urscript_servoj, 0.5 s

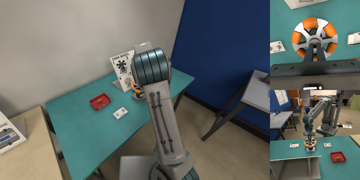R joints -31 30 -31 87 16 67 144, 596 89 146, 1 -1 -100, 56 -83 1, 9. Torso joints 464. Base. Head -2 43. Camera 6 147 621, 73 -2 -68, -3 -100 0
servoj([-0.5429, 0.5242, -0.5416, 1.5128, 0.2764, 1.1771, 2.5064])
rq_move(235)
set_torso([0.464])
set_base([0.000, 0.000, 0.0000])
set_head([-0.0332, 0.7505])

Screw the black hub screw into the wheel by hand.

servoj([-0.5228, 0.5184, -0.5146, 1.5137, 0.2660, 1.1735, 2.4066])
rq_move(255)
set_base([0.000, 0.000, 0.0003])
set_head([-0.0347, 0.7502])
